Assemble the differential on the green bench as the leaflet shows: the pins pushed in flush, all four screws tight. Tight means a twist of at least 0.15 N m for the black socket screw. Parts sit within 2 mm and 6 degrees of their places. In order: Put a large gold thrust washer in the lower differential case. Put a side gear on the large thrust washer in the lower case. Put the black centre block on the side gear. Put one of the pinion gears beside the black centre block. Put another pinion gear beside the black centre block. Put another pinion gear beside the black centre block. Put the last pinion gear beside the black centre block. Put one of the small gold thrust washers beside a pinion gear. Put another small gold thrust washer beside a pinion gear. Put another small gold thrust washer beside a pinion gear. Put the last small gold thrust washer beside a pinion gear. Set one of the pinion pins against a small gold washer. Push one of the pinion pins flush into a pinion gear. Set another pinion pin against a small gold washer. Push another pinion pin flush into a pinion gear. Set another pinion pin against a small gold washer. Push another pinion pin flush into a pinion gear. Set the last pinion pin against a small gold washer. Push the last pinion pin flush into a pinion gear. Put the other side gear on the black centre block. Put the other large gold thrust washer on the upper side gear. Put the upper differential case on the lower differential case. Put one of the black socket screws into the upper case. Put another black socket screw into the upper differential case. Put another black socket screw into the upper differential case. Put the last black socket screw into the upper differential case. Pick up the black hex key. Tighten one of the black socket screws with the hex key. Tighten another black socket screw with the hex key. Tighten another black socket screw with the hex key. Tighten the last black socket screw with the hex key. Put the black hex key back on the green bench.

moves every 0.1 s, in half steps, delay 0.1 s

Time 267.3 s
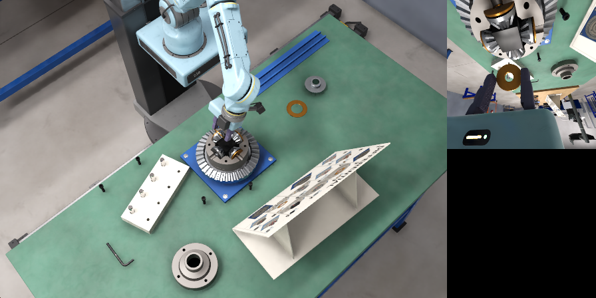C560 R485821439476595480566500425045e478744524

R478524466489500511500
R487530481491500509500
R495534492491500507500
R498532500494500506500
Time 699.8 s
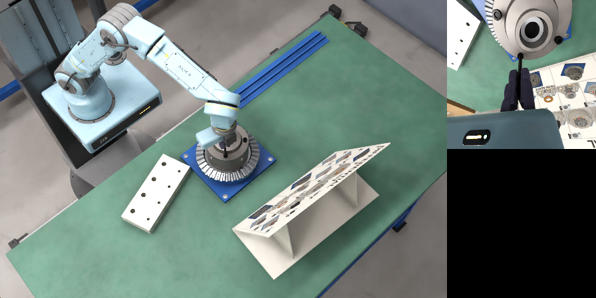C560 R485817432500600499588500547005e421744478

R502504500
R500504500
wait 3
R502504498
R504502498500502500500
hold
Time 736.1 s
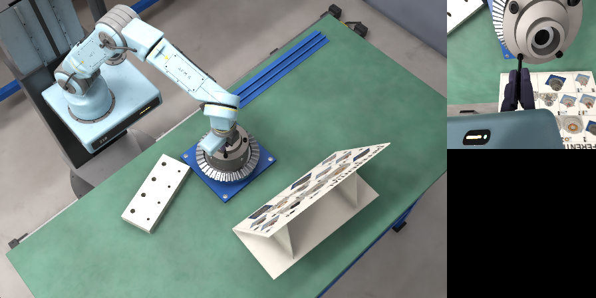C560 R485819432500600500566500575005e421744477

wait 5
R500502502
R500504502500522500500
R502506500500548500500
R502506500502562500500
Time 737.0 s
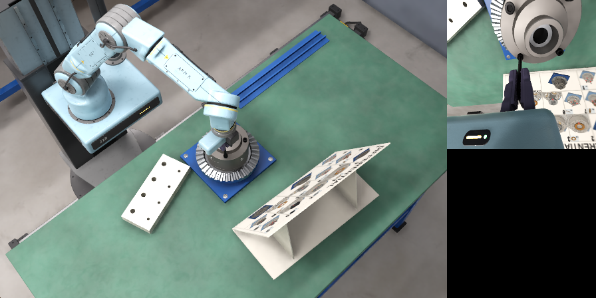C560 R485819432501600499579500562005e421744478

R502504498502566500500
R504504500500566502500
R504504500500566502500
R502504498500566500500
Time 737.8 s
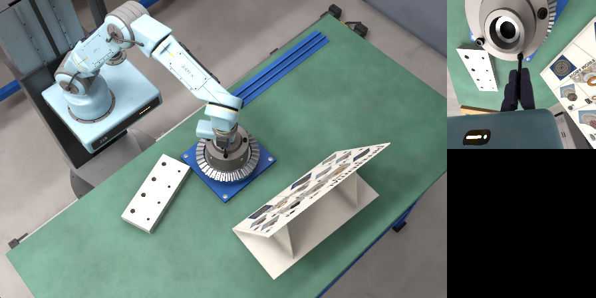C560 R486819431499600500594501467005e426746482

R502504498498566500500
R500504496500568500500
R500504496500568500500
R500504498498566500500
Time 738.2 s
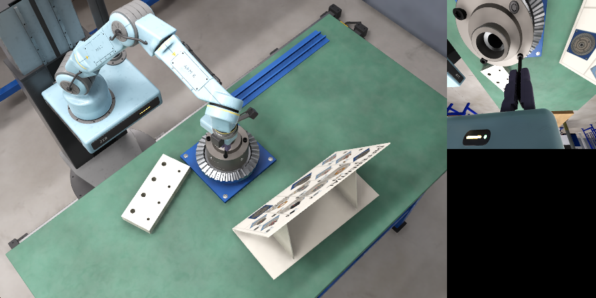C560 R486819431499600500571501429005e428747484

R500504498498566500500
R500504496500568500500
R498504496500568498500
R498504498498566498500
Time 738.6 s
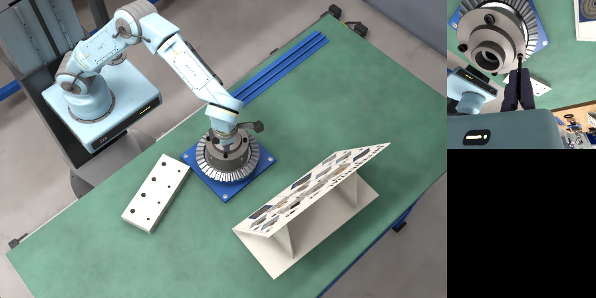C560 R485819431499600501521501402005e430748487

R498504498498566500500
R498504498500568500500
R498506498500568500500
R498504498500566500500
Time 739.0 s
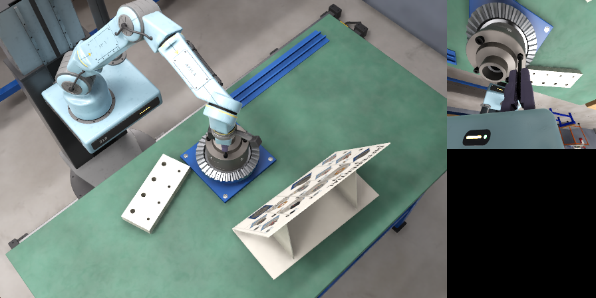C560 R485819431500600501471501404005e432749489

R498504498500566502500
R498504500498568502500
R496504500498568500500
R496504498500566500500
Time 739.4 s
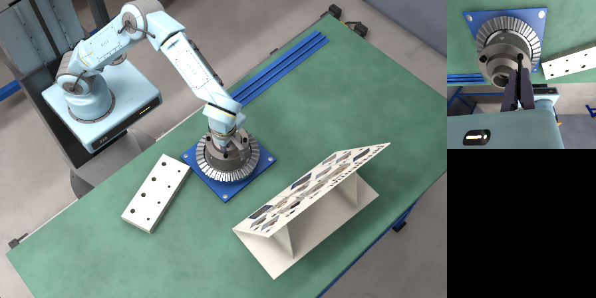C560 R485819431500600501433500426005e433750491

R498504500500568502500
R498504500500568502500
R496504502498566500500
R496504500500566500500
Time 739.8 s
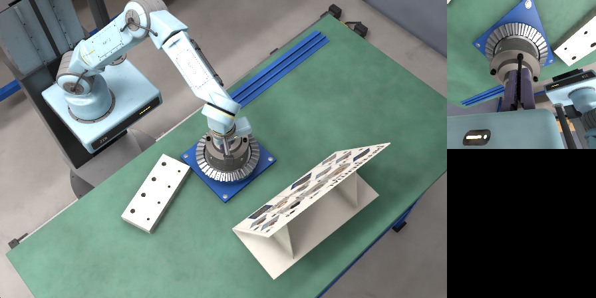C560 R484819431500600501406501467005e435751493

R498504500500568502500
R498504502500568502500
R498504502498566502500
R498504502500566502500
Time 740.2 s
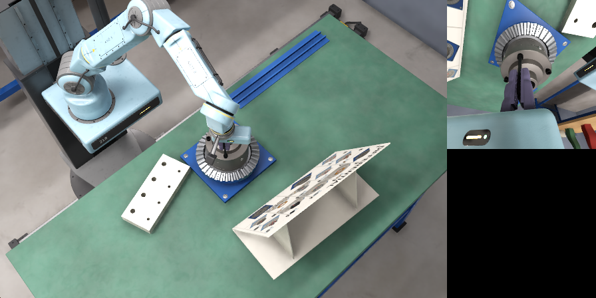C560 R484819431501600500403501524005e437752496

R498504502500566502500
R498504502500568502500
R500506502500568502500
R500504502502566502500
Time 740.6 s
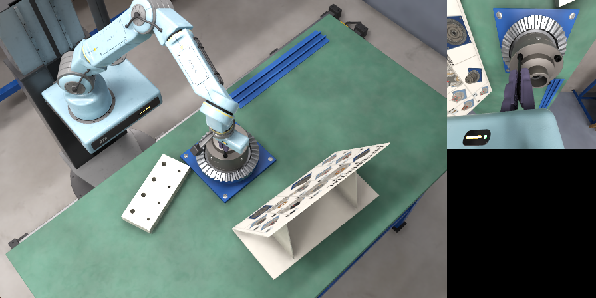C560 R484819432501600500427501568005e439754498

R500504502500566502500
R500504502500566502500
R500504502500556502500
R500504500502544502500
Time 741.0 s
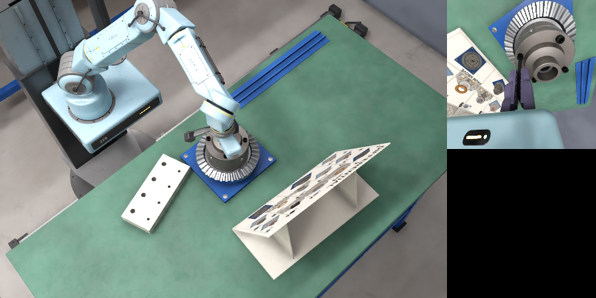C560 R484819432501600500466500594005e440755500

R500504502500526502500
R498504502500510500500
hold
hold
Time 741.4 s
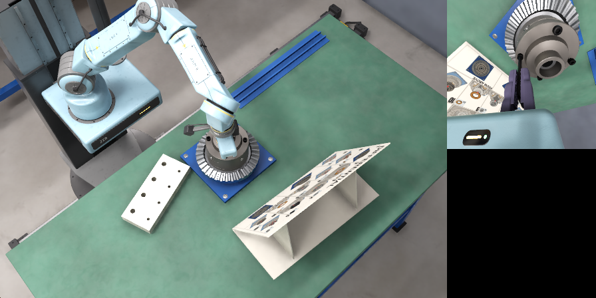C560 R484819432502600499477501597005e441756501

R500496500
R498492502
R496490502
R498490502
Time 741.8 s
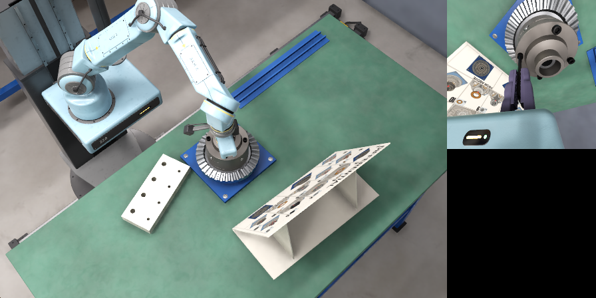C560 R484818432501600500477501597005e440755501

hold
R500498498500498502500
R500500498500486500500
R500502498500470500500
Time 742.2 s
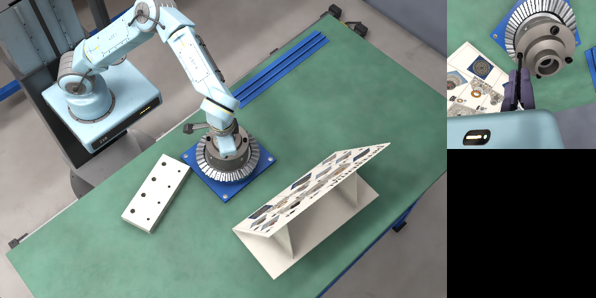C560 R484817432501600500472500596005e440755500

R500502498500448500500
R500500498500428500500
R498500496500416500500
R498500496500408498500
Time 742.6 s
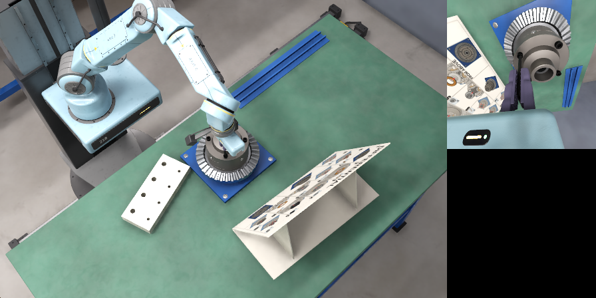C560 R484818431500600500429500571005e438754498

R500500496500404498500
R500502496500402500500
R502502496500404500500
R502500496500404500500
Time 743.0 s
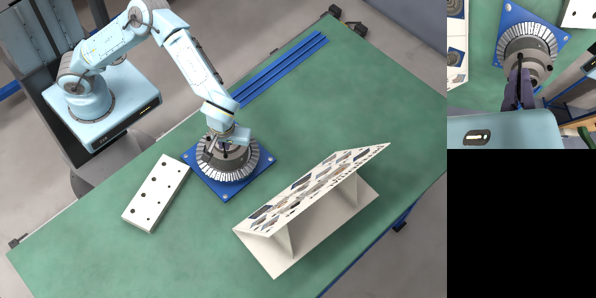C560 R484818431500600501400500505005e436752495

R502498496500402500500
R504500498500402500500
R504498498500404500500
R504498500500404500500
